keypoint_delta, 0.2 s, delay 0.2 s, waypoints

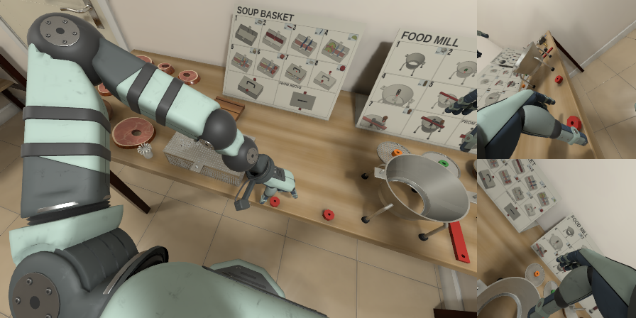R 417 282 259, 0 100 0, 33 0 95, 81, tips 13 -10 103, 18 89 104, 3 89 105, -11 90 102. L 100 491 208, 0 100 0, -100 0 -1, 50, tips 25 -1 106, 13 -89 104, 5 -38 67, -9 -36 63. Base. Head 19 56. Camera 539, 0 83 55, 100 0 0

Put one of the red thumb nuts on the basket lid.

R499500500501500500501500500t500500500 L500504500496500499504500501t488504499i500504501m500501496r500502493 B500500500 E500500
